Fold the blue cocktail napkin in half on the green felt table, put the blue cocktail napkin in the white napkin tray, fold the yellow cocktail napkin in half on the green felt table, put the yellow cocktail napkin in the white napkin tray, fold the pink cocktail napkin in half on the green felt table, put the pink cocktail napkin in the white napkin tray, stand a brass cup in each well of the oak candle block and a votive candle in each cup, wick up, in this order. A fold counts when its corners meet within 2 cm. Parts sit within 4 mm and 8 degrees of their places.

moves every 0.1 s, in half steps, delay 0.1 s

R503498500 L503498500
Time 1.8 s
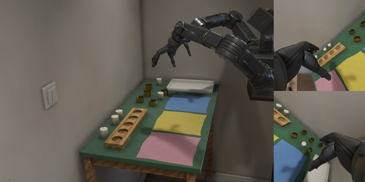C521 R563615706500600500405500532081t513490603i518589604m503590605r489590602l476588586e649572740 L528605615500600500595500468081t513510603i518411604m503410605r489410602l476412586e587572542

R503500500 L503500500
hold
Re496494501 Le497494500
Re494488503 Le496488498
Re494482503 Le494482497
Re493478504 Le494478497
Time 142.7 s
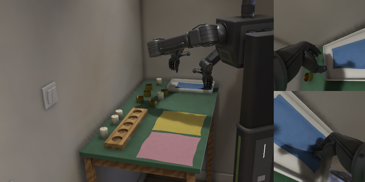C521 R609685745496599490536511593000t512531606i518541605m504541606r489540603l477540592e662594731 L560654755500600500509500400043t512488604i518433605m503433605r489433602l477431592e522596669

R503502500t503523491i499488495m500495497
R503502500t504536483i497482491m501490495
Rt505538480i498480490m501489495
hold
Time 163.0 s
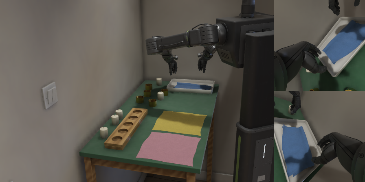C521 R603654747500600500477500597043t513511604i517567605m504567605r490567602l477569592e671569736 L554658752497600498449496414043t512488604i518433606m503433606r490433602l477431592e520592667

L510482499503464497500
L510484499503464497500
L510488499504464499500
L509492498504466499500
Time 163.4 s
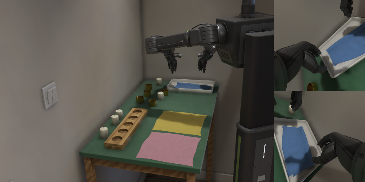C521 R603654747500600500477500597043t513511604i517567605m504567605r490567602l477569592e671569736 L555655753499600499468498405043t512488604i518433606m503433606r490433602l477431592e518591665

L509496498501472499500
L507496499501480499500
hold
hold
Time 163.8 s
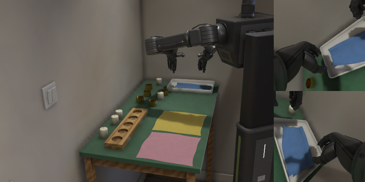C521 R603654747500600500477500597043t513511604i517567605m504567605r490567602l477569592e671569736 L556654753500600500483500401043t512488604i518433606m503433606r490433602l477431592e518592665

L503498497500498500500
hold
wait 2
Rt504502500i500503500
Rt525515499i501516498m499510502r500504500l500501500
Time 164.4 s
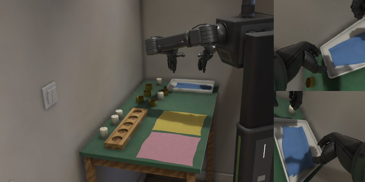C521 R603654747500600500477500597043t513511604i517567605m504567605r490567602l477569592e671569736 L556654753500600500485500401043t512488604i518433606m503433606r490433602l477431592e518592665

Rt542534488i503535491m499532499r499515500l498507498
Rt540550474i504543482m500549489r498532495l495515495
Rt517557463i504533481m501547481r496545483l491527485
Rt491547467i502516488m501529482r497537481l493524485
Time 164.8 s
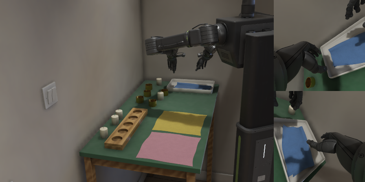C521 R603654747500600500477500597044t559550589i521607594m503608601r488591601l473580588e671569736 L556654753500600500485500401043t512488604i518433606m503433606r490433602l477431592e518592665

Rt485528480i501508493r498521485l496514489
Rt494508494i499500500m500503497
Rt498495504i495482514m499483512r500495505l499499500
Rt495482510i492454523m499443517r501463518l501485510
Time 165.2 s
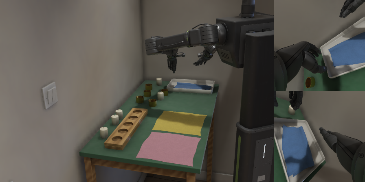C521 R603654747500600500477500597023t550585563i521616586m504627588r486620583l468599575e671569736 L556654753500600500484500401043t512488604i518433606m503433606r490433602l477431592e518592665

Rt486471510i494433517m501417490r504426504l508449507
Rt476464502i498440505m502432465r506425471l513437484
Rt475468495i500466498m503467463r505453457l511453468
Rt483480495i501486497l507483469
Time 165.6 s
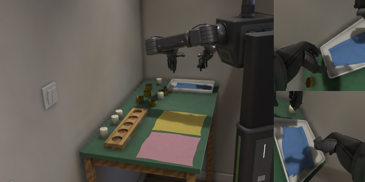C521 R603654747500600500477500597000t532553573i514547606m505540576r491539578l476539574e671569736 L556654753500600500484500401043t512488604i518433606m503433606r490433602l477431592e518592665

Rt491489498i500497499m500498494l503498487
Rt497497499m500499495r500500495l501500495
R503502492t499499499m500500496l500500497
R504506483499500501500t499499498i500499500
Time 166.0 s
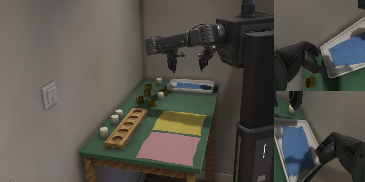C521 R603654747500600500478500597000t519538569i514541605m505536564r492534557l481532552e671569736 L556654753500600500484500401043t512488604i518433606m503433606r490433602l477431592e518592665

R503514468497500500500
R503522453494500500500
R504532445493500498500
R504540442493500498500
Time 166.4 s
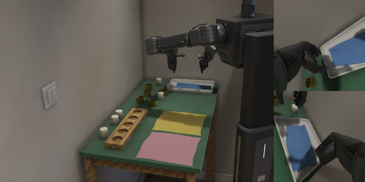C521 R603657742500600498478502597000t518537567i514540605m505537562r492534556l481532550e671571736 L556654753500600500484500401043t512488604i518433606m503433606r490433602l477431592e518592665

R504546445493500498500
R505554449
R505560458494500500500e480542494
R506564468
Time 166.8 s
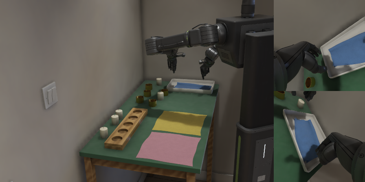C521 R603665733501600495478506597000t518537567i514540605m505537562r492534556l481532550e668577736 L556654753500600500485500401043t512488604i518433606m503433606r490433602l477431592e518592665

R505564476
R505558485e500560492
R505544490e510556493
R503526494
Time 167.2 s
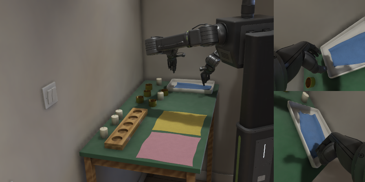C521 R604675730501600493478507597000t518537567i514540605m505537562r492534556l481532550e665585734 L556654753500600500484500401043t512488604i518433606m503433606r490433602l477431592e518592665

hold
hold
hold
hold
R503500500
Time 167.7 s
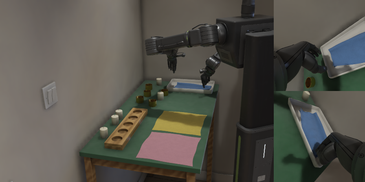C521 R604678729501600493478507597000t518537567i514540605m505537562r492534556l481532550e667590734 L556654753500600500484500401043t512488604i518433606m503433606r490433602l477431592e518592665

R503504500
R504508499
R503512497
R503512497
R501512499
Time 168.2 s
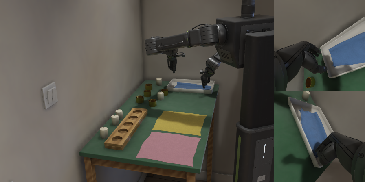C521 R604679729501600493478507597000t518537567i514540605m505537562r492534556l481532550e667591733 L556654753500600500484500401043t512488604i518433605m503433606r490433602l477431592e518592665

R501512499
R501512499
R503512497
R503512497
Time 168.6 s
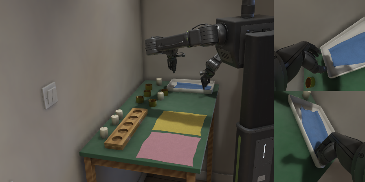C521 R604681729501600493478507597000t518537567i514540605m505537562r492534556l481532550e666592733 L556654753500600500484500401043t512488604i518433606m503433606r490433602l477431592e518592665

R503512497501498499500e506522495
R501512499e512526495
R503512500e512526495
R504510499500500500500
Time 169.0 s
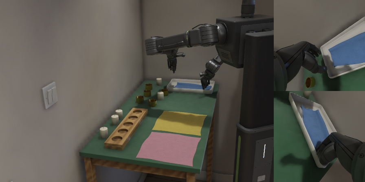C521 R604683729502600493477507597000t518537567i514540605m505537562r492534556l481532550e667595732 L556654753500600500484500401043t512488604i518433606m503433606r490433602l477431592e518592665

R503508497
R503504497
hold
hold
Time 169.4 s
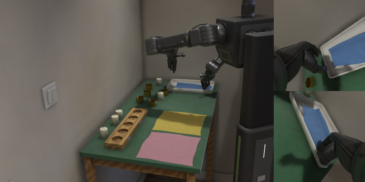C521 R604685729502600493477507597000t518537567i514540605m505537562r492534556l481532550e668598732 L556654753500600500484500401043t512488604i518433606m503433606r490433602l477431592e518592665

hold
R503502500
R503504503
R504504502
R503502500
R503502497
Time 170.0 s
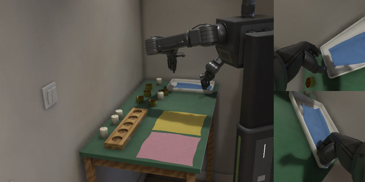C521 R604686730502600493477507597000t518537567i514540605m505537562r492534556l481532550e668598732 L556654753500600500485500401043t512488604i518433606m503433606r490433602l477431592e518592665

hold
R503502497
hold
hold
Ri500501500
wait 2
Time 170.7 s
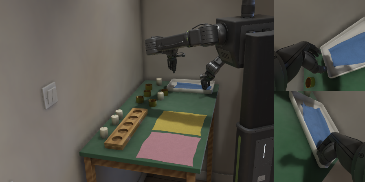C521 R604686729502600493477507597000t518537567i515539604m505537562r492534556l481532550e668598732 L556654752500600500484500401043t512488604i518433606m503433606r490433602l477431592e518592665

R503500500494500500500t499500500
R501500501490502498500i500501500
R503500503486502497500
R503500503487502498500i500501500e514506501
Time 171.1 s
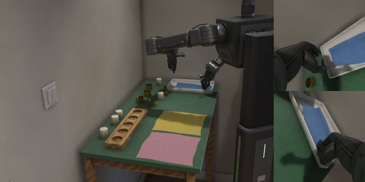C521 R604686730502600491477509597000t518537567i515538604m505537562r492534556l481532550e668598732 L556654752500600500484500401043t512488604i518433606m503433606r490433602l477431592e518592665

R506500503490500498500i500501500
R508500503e523518498
R511500503e518512499
R511500500i499502501
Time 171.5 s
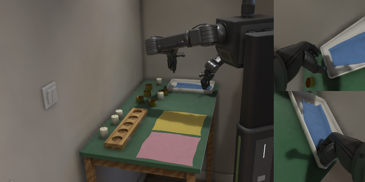C521 R604686730504599485478516596000t517537567i515537604m505537562r492534556l481532550e670599732 L556654753500600500484500401043t512488604i518433606m503433606r490433602l477431592e518592665

R510500502
R510500502i499504501
R511500500t501500500i499504501
R511500500
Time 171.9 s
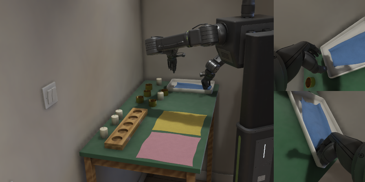C521 R606686730504599485478516596000t517537567i515538604m505537562r492534556l481532550e673600732 L556654752500600500485500401043t512488604i518433606m503433606r490433602l477431592e518592665

Ri499505501
hold
hold
Ri499505502
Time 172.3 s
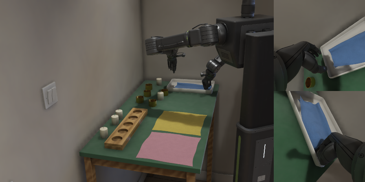C521 R607686731504599485478516596000t518536568i515538604m505537562r492534556l481532550e674600732 L556654753500600500484500401043t512488604i518433605m503433606r490433602l477431592e518592665

Ri499506502
hold
Ri499506502
R503494500
R503482500i499506502
R503462500i499505501
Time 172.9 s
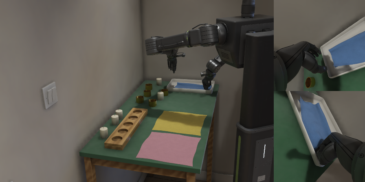C521 R607685731504599485478516596000t518537568i514542605m505537562r492534556l481532550e674600732 L556654752500600500484500401043t512488604i518433605m503433606r490433602l477431592e518592665

R501442499i500499500e509464513
R503428500501500501500i501497499e511454515
R501420507503500503500i500497499e509444516
R499420517506500503500e501430516
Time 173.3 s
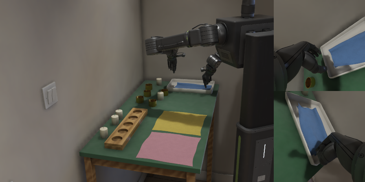C521 R607676731503599485478515596000t518537568i514541605m505537562r492534556l481532550e675595734 L556654753500600500484500401043t512488604i518433606m503433606r490433602l477431592e518592665

R499424528507500502500i500499500e495428513
R497430538510500502500
R497436547513500502500
R495444551514500503500
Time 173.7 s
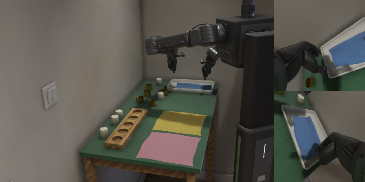C521 R606664736502599489478511597000t518537568i514540605m505537562r492534556l481532550e676584736 L556654753500600500484500401043t512488604i518433606m503433606r490433602l477431592e518592665

R495450551515500502500
R497458547514500503500
R497468538511500503500
R497480527507500502500
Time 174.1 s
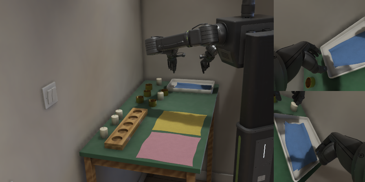C521 R605656745500600497477503597000t518537568i514540605m505537562r492534556l481532550e677579737 L556654753500600500484500401043t512488604i518433606m503433606r490433602l477431592e518592665

R499488514
R501494504503500500500e494492500
hold
hold
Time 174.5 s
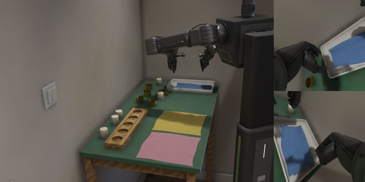C521 R605654747500600500477500597000t518537568i514540605m505537562r492534556l481532550e678577737 L556654753500600500484500401043t512488604i518433606m503433606r490433602l477431592e518592665

hold
hold
Rt499501507i499507502m500500504
Rt498493525i499523504m499504519r500499511l501499504
Rt496473536i500534503m498524537r499506531l501501522
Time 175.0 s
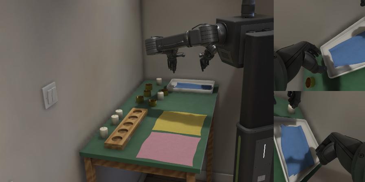C521 R605654747500600500477500597000t518537572i514544606m505536565r492534556l481532550e677576737 L556654753500600500484500401043t512488604i518433605m503433606r490433602l477431592e518592665

Rt496457528i502536499m499543537r498537545l498521538
Rt497461512i503527496m501543522r498552535l494550532
Rt499476500i502517496m499527506r499544515l494552513
Rt499490498i502509498m500516500r500522500l499533498
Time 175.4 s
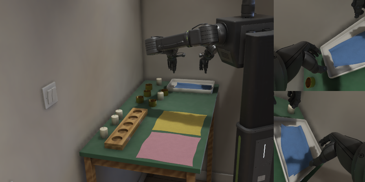C521 R605654747500600500477500597072t513496605i516582606m504578605r490573604l477564592e677576737 L556654753500600500484500401043t512488604i518433606m503433606r490433602l477431592e518592665

Rr500511498l501512496
Rl501504498
Rl500503498
B498500505
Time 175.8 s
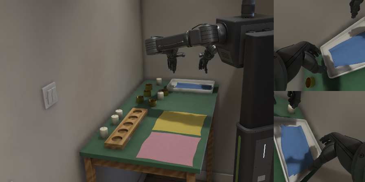C521 R605654747500600500477500597081t513490603i517589604m504589605r489589603l477585587e677576737 L556654753500600500484500401043t512488604i518433605m503433606r490433602l477431592e518592665

B494500514
B488500525
B484500535
R502496493 B480500544
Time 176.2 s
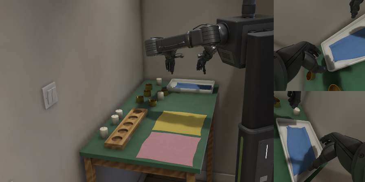C521 R600655743500600500472500596081t513490603i517589604m504589605r489590603l477585587e674576736 L551654745500600499490499401043t512488604i518432606m503433606r490433602l477431592e518592658

B476499552
B472499560
B469499567
B467499572
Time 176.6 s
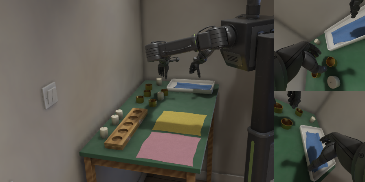C521 R585654724500600500457500590081t513490603i517589604m504589605r489590603l477585587e661576731 L537654719500600500506500400043t512488604i518433606m503433606r490433602l477431592e518592629

L503498497 B465498576
B464498579
B463498581
B463498581
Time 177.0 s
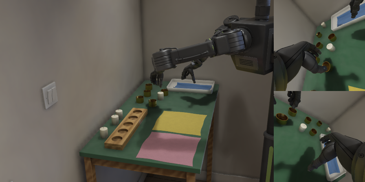C521 R571654695500600500437500578081t513490603i517589604m504589605r489590603l477585587e643576719 L524654679500600500529500404043t512488604i518433606m503433606r490433602l477431592e527592589

B464498580
B465498578
B466499574
B468499569
